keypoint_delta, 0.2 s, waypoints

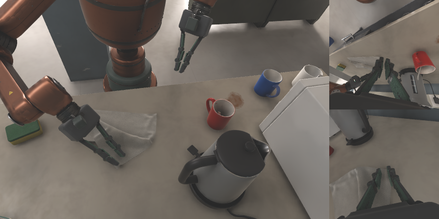R -109 610 254, 64 68 -36, -49 0 -87, 22. L 95 492 557, -24 87 -44, 88 0 -47, 8. Camera 643, 6 81 59, 100 -8 0

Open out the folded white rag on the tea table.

R500507501 L500500500504500498496500502
